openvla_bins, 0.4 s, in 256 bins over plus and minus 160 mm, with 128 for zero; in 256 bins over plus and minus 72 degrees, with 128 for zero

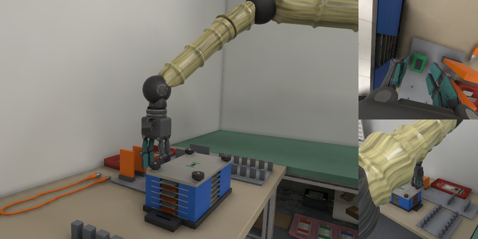R -74 139 761, -2 99 12, -84 -9 54, 52. Base. Camera 1130, 3 -99 -13

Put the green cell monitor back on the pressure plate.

127 134 128 129 127 128 119 128 128 128
